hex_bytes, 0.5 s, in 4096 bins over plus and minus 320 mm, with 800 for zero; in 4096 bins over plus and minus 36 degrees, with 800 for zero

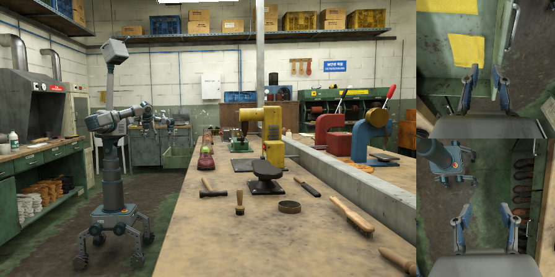R -390 225 1912, -1 93 38, 100 1 -1, 60. L -357 388 2717, 1 100 0, -100 1 1, 30. Base. Camera 1242, 0 12 99, 100 3 0

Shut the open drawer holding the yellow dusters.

8008008008008008006118D9A758387FA7E67EDFFF800800800
